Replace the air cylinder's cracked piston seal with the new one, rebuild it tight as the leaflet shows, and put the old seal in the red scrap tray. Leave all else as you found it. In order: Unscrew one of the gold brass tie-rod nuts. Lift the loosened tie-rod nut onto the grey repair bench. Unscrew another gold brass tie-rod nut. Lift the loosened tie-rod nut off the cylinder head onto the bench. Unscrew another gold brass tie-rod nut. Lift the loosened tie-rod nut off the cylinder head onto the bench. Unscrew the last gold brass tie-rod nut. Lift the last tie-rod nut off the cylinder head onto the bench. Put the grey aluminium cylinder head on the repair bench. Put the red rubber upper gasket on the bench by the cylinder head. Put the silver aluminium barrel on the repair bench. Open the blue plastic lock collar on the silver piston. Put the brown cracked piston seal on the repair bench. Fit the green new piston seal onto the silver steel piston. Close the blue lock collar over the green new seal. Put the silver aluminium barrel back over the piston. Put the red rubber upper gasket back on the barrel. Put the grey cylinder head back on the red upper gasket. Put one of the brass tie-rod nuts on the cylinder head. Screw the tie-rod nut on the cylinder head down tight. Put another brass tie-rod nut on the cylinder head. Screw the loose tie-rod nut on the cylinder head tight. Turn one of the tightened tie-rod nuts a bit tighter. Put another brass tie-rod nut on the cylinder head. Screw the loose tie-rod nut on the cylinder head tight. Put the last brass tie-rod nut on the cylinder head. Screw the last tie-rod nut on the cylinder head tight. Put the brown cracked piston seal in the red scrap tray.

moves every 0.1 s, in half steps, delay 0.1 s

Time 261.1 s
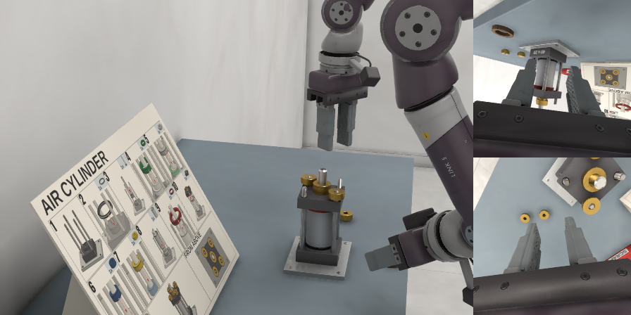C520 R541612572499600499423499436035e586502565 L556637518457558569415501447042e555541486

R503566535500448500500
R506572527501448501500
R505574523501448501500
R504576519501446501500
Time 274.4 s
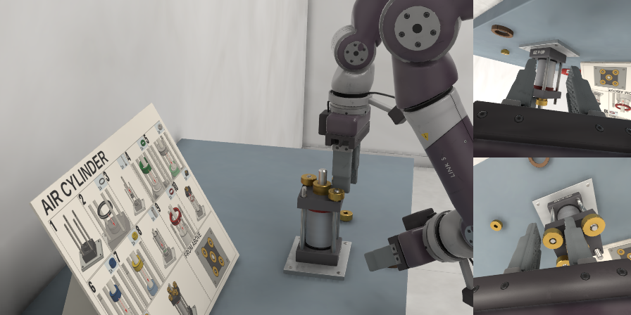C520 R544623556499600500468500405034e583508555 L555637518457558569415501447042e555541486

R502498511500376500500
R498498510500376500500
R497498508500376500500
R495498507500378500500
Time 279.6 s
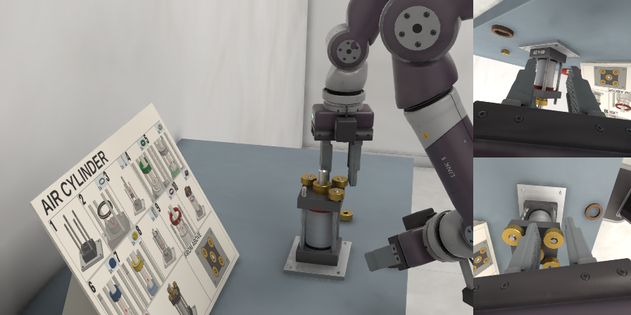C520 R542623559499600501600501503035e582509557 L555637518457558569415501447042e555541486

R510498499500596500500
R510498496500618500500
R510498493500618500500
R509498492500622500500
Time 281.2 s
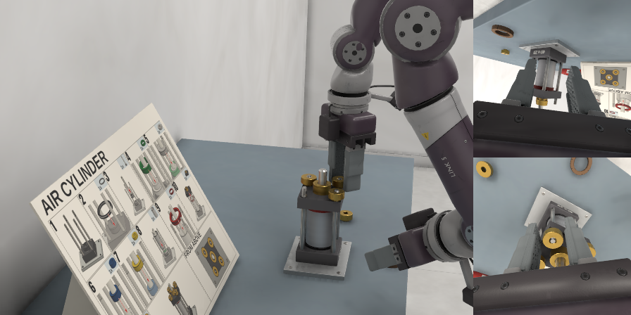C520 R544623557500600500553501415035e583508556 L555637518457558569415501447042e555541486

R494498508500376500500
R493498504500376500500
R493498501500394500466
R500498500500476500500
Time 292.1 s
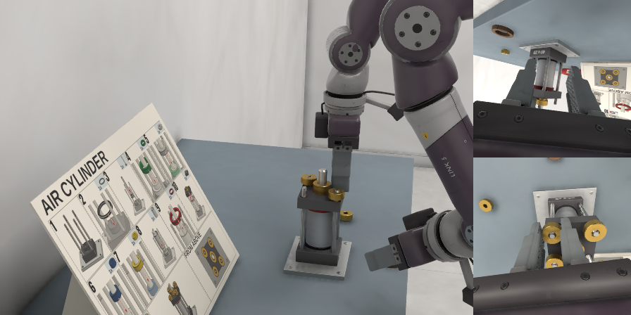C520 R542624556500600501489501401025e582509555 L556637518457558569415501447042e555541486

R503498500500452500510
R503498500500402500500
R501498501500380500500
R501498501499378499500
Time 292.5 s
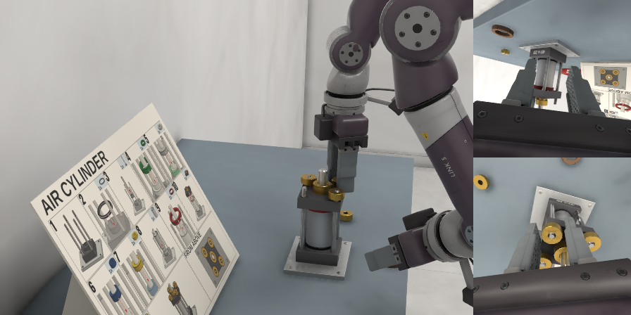C520 R542624556499600501533501406035e582509555 L556637518457558569415501447042e555541486

R500498503499376499500
R500498503500394500465
R503498500500476500500
R504498499501566501500
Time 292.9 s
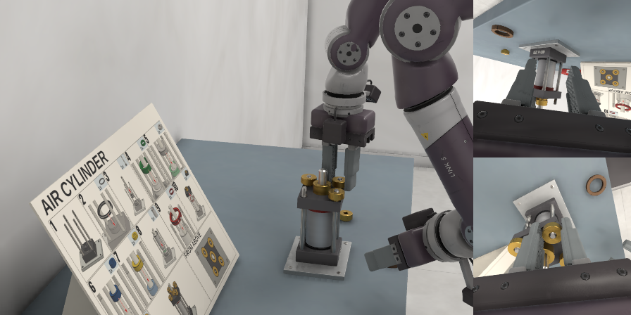C520 R542624557500600500588500452026e582509556 L555637518457558569415501447042e555541486

R501498499501614501500
R503498497500622500500
R503498497500624500500
R504498499500618500500
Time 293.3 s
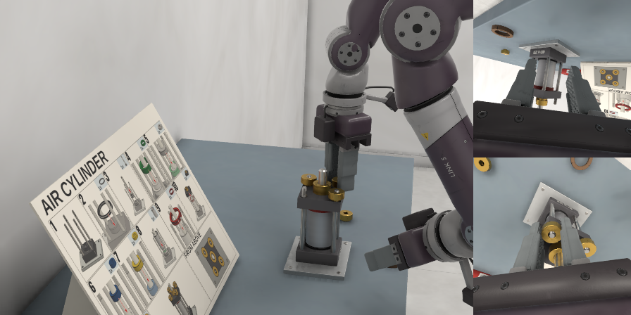C520 R542624556500600501533501406025e582509555 L555637518457558569415501447042e555541486

R504498499500576500500
hold
R503498497500506500500
hold
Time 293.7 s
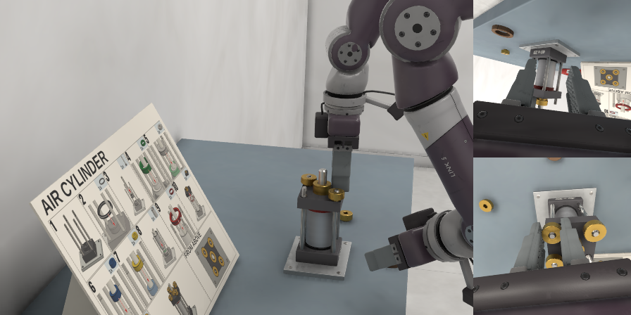C520 R542624556500600501490501401025e582509555 L556637518457558569415501447042e555541486

hold
R501498499500500500510
R501498499500500500506
R501492499
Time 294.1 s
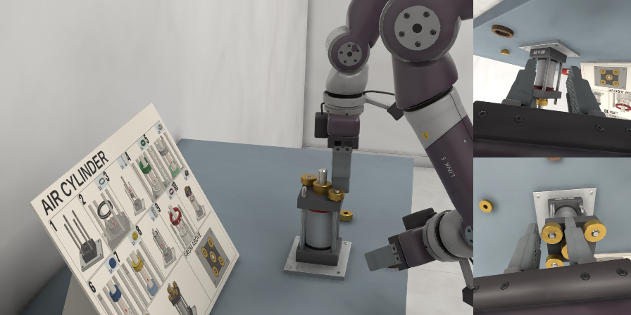C520 R542624556500600501489501401035e582509555 L555637518457558569415501447042e555541486

R503462500
R503426503499496501500
R505406512499482501500
R510412529500468500504
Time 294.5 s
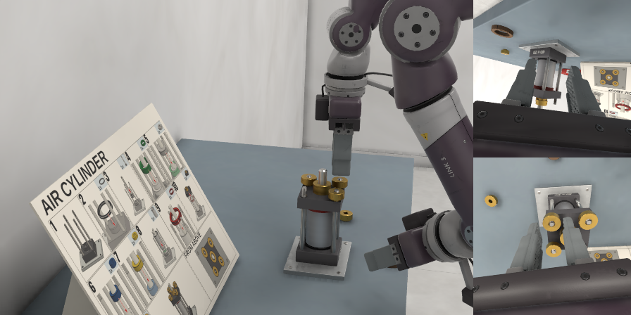C520 R542616556499600500490500400031e585503555 L555637518457558569415501447042e555541486

R516454561501460499500
R519500588501458499500
R521544596500458497500
R517570586500458500500
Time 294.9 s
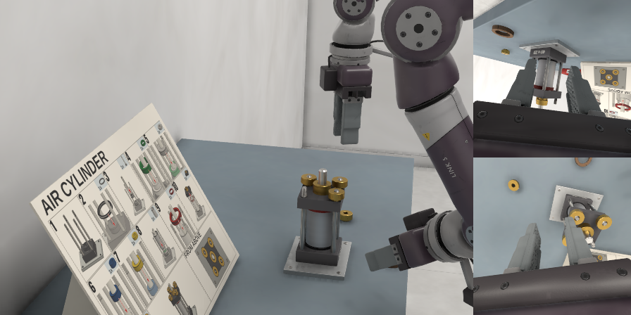C520 R545607570499600500519501402035e590496562 L556637518457558569415501447042e555541486

R516590567500458500500
R514598553501458501500
R514602547501458501500
R511602544501460501500
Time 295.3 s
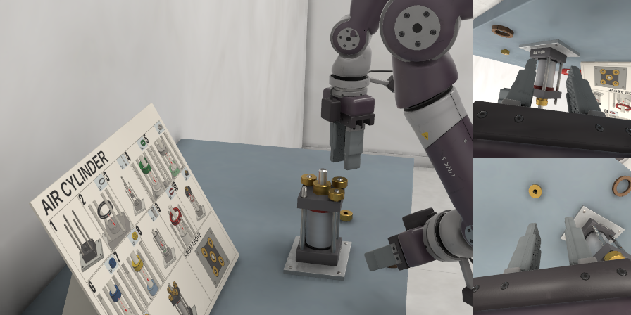C520 R548626583500600500548500412035e585508572 L555637518457558569415501447042e555541486

R509596536501466501500
R508584526501474501500
R507550513501484501500
R504518504
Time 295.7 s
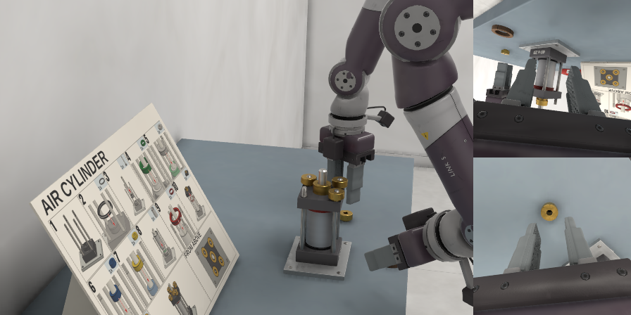C520 R549645590501600500566499424035e581525578 L555637518457558569415501447042e555541486

hold
hold
hold
hold
hold
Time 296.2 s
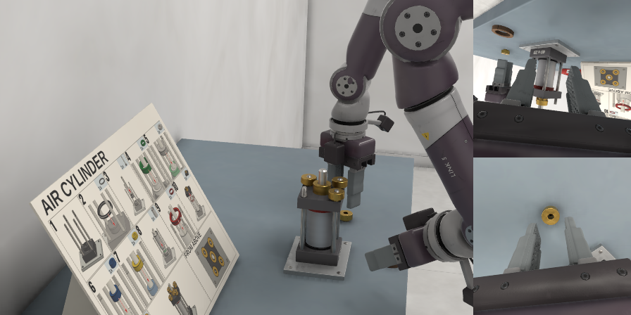C520 R549646590500600500567500425035e581527579 L556637518457558569415501447042e555541486

R501500499
hold
R501498499
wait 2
R500522500501500501500
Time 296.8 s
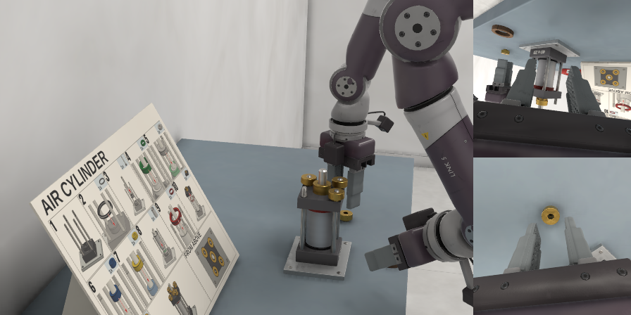C520 R549646590500600500567500425035e581527579 L556637518457558569415501447042e555541486

R500542500
R500542500
R500528500
R503514500
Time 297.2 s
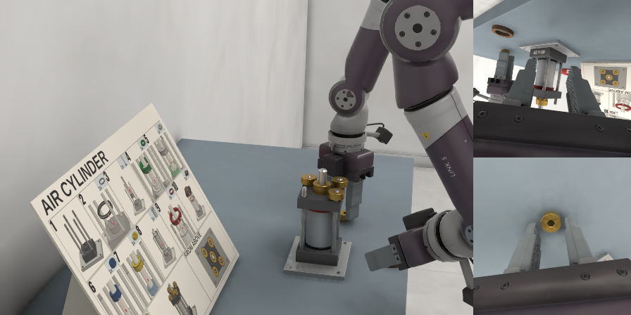C520 R549652590500600501567501425035e580534579 L556637518457558569415501447042e555541486

R503504500
hold
hold
R501498499500500500465
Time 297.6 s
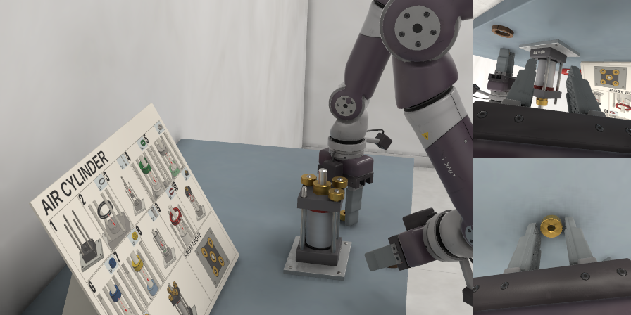C520 R549655590499600501567501425035e580535579 L556637518457558569415501447042e555541486

hold
hold
hold
R501480499500498500500
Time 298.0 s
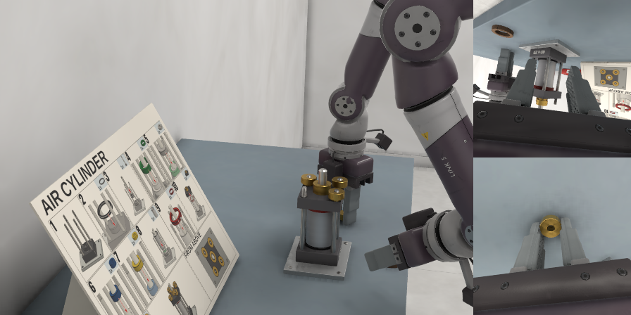C520 R549655590499600501567501425025e580536579 L555637518457558569415501447042e555541486

R499448496500496500500
R496416490501490501500
R495400483500482500500
R494394479499476499500
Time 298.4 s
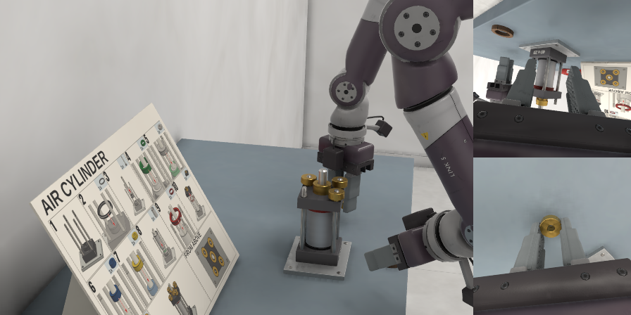C520 R549646590499600501569502428025e581527578 L555637518457558569415501447042e555541486

R491394476500474497500
R490396474500476497500
R488396470499476499500
R486398464499474499500
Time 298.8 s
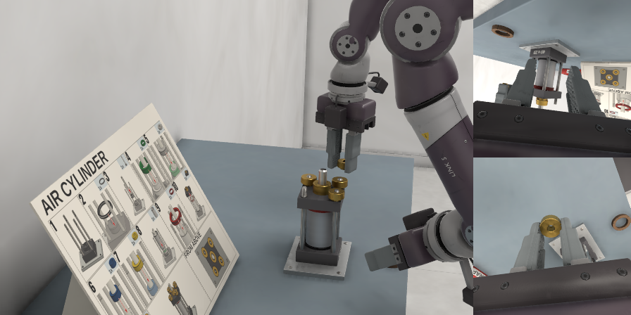C520 R547624585499600502580502441025e585509573 L556637518457558569415501447042e555541486

R485402460499474499500
R475414447499474499500
R466438428499476499500
R459460412500476500500
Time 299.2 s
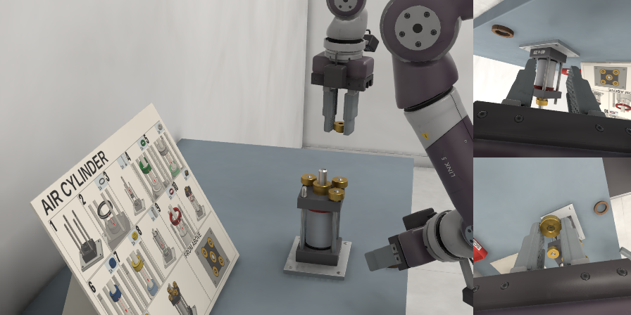C520 R544607578499600501589502454025e590496566 L556637518457558569415501447042e555541486

R457480406500476500500
R454494403500474500500
R454502403500474500500
R461522414499474501500
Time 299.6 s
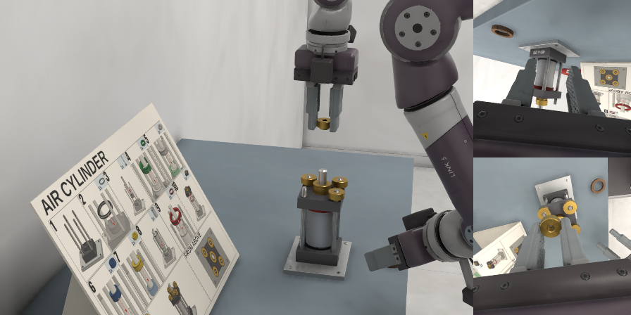C520 R533600558500600502596501472025e587497556 L555637518457558569416501447042e555541486

R473556438499476501500
R483578464499478501500
R493582487499482501500
R500562497499488501500
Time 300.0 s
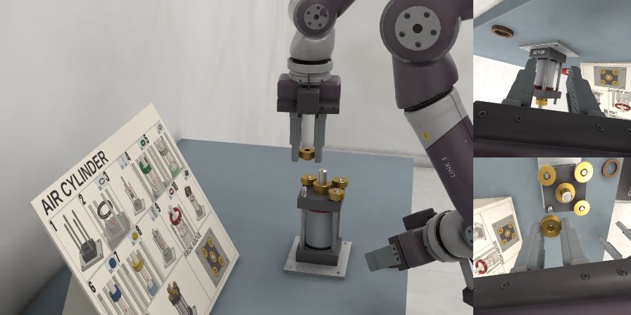C520 R527607545500600502599500488025e580508548 L555637518457558569416501447042e555541486

R503530500
hold
hold
hold
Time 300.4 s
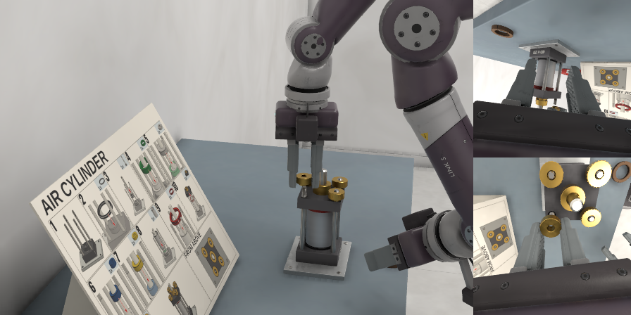C520 R526618544499600501600501495025e578514548 L555637518457558569415501447042e555541486

hold
hold
R503498503
hold
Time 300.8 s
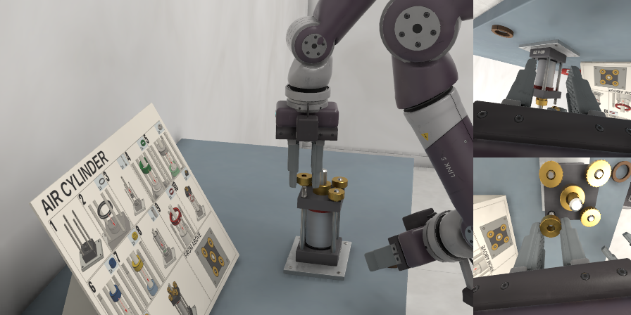C520 R526618544499600501600501495025e578514548 L555637518457558569415501447042e555541486

hold
hold
R504508502
R504518502
R504522502497500500500
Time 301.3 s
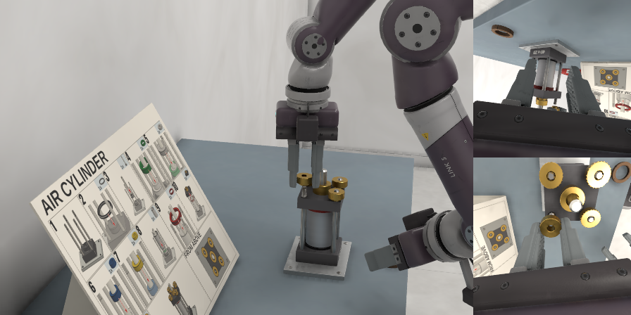C520 R526619544499600501600501495025e578514548 L555637518457558569415501447042e555541486

R501520501499508501500
R499512501499544501500
R496502501500582500500
R494500503500602500500
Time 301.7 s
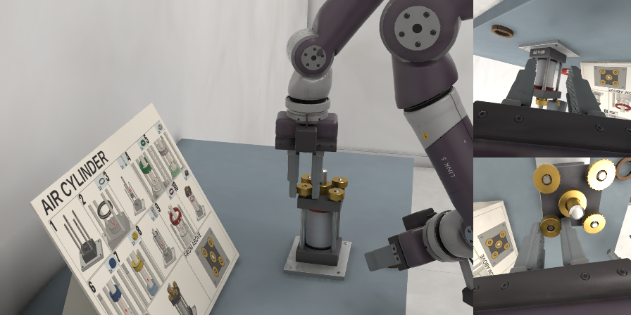C520 R526623545499600500598501482025e577517548 L555637518457558569415501447042e555541486

R496500504500606500500
R497500506500606500500
R497500506501608501500
R498500507501606501500
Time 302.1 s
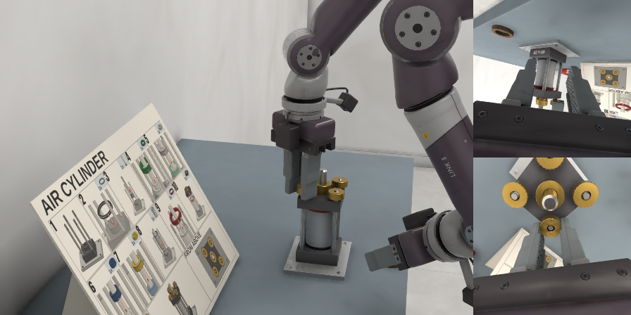C520 R525623545500600500560500420025e577519549 L555637518457558569415501447042e555541486

R500500508500606500500
R501500507500606500500
R503500509501600501500
R503500506501564501500
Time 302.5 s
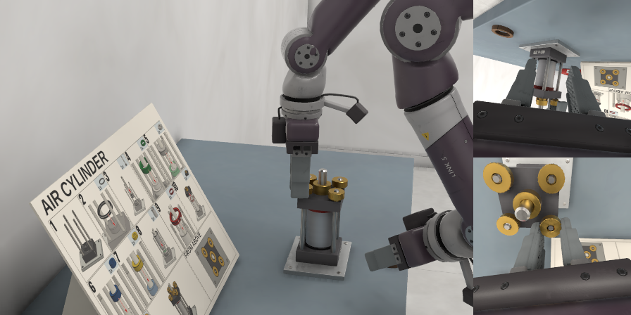C520 R524623547500600500488500401025e576519550 L556637518457558569415501447042e555541486

hold
R501500501500504500500
hold
hold
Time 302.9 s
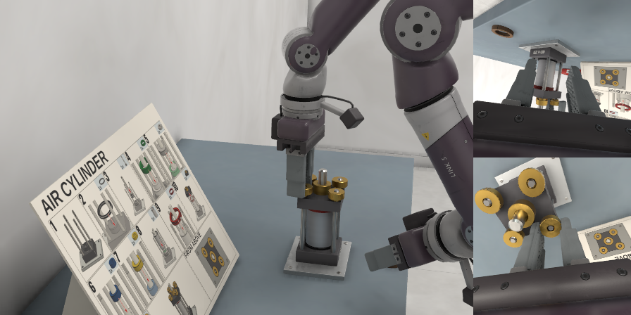C520 R525623548500600500460500408025e576519550 L556637518457558569415501447042e555541486

R500500497500452500510
R500498494500406500500
R503498492500386500500
R505496490500384500500
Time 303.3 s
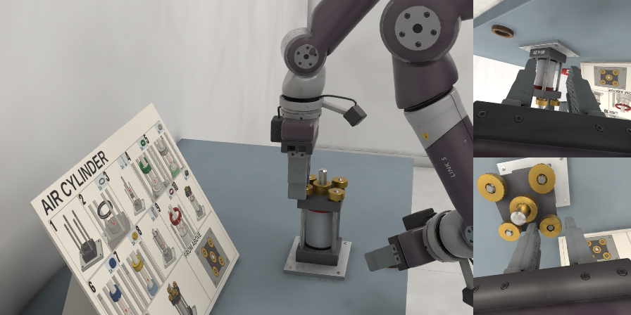C520 R524623547500600500481500402035e576519550 L555637518457558569415501447042e555541486

R506498492500386500500
R507498493500386500500
R509498495500386500500
R509498495499386501500
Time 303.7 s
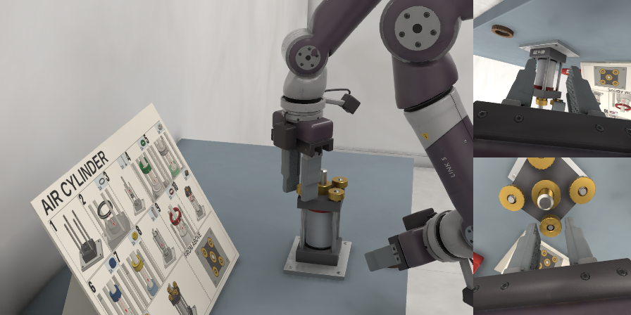C520 R525623545500600500568500426035e577519549 L556637518457558569415501447042e555541486

R510498496499384501500
R510498499500400500465
R504498502500480500500
R496498501500566500500
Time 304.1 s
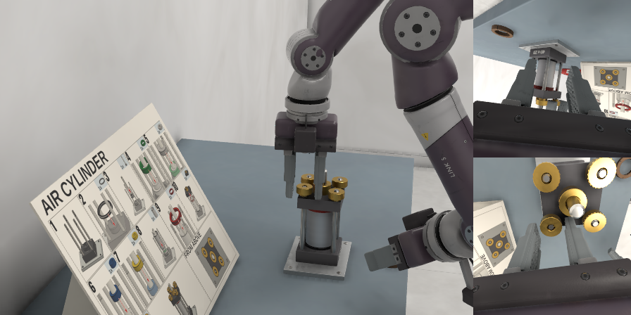C520 R526623544499600500600501496033e577517548 L555637518457558569415501447042e555541486

R491498503501616501500
R491498505501626501500
R493498507500624500500
R494498508501624501500
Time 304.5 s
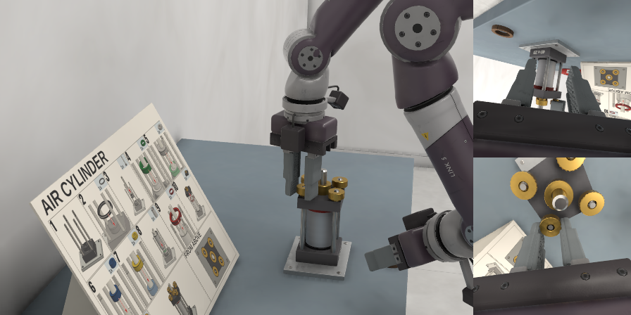C520 R525623545500600501577500437025e577519548 L555637518457558569415501447042e555541486

R498498510501624501500
R498498510501624501500
R501498510501622501500
R503498509501606501510
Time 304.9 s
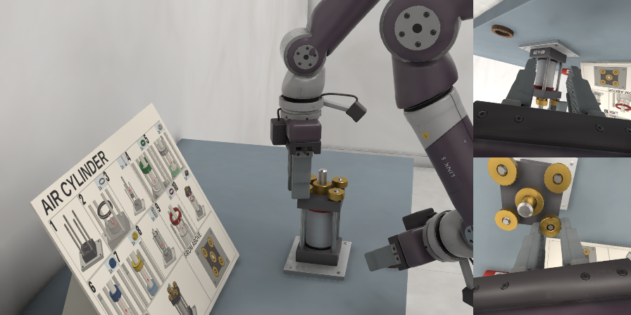C520 R524623547500600500499500400025e576519550 L555637518457558569415501447042e555541486

R501498501501522501500
R502498496500434500500
R503498492500386500500
R505498490500376500500
